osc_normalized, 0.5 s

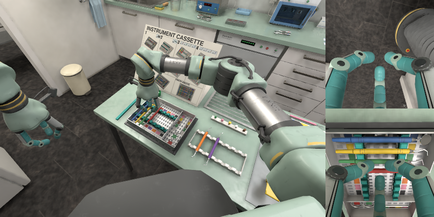R 556 -44 54, 0 0 -100, 25 -97 0, 21, tips 0 -19 147, 16 9 147, -16 9 146. L 419 291 143, 0 -1 -100, -4 -100 1, 20, tips 0 18 146, 16 -9 147, -15 -9 147. Base. Head -11 49. Camera 104 -13 564, 64 -13 -75, -20 -98 0

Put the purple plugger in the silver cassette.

[-0.345, -0.378, 0.053, 0.000, 0.000, 0.000, 0.70, 0.000, 0.000, 0.000, 0.000, 0.000, 0.000, 0.000, 0.000, 0.000, -0.001, -0.002, 0.001, 0.000, 0.000, 0.000, 0.71, 0.000, 0.000, 0.000, 0.000, 0.000, 0.000, 0.000, 0.000, 0.000, 0.000, 0.000, 0.000, 0.000, 0.000]
